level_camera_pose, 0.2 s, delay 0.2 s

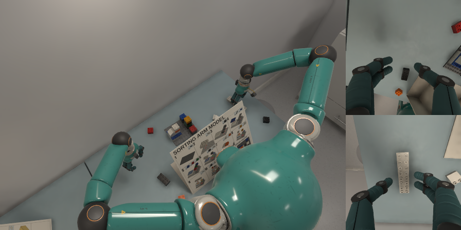R 286 1062 715, -1 100 0, -74 -1 -67, 45, tips 0 -32 145, 12 31 146, -12 31 146. L -264 979 338, 0 100 0, 56 0 83, 46, tips 0 32 146, 12 -31 147, -12 -31 147. Base. Camera 1932, -8 86 51, 100 9 0
R571765429499600500426499433045t500500500i500500500m500500500 L434745334500600500556500583046t500500500i500500500m500500500 B500500500

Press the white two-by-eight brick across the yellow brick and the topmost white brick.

R572770429500600500426500433045 L434745334500600500556500583045i500501500
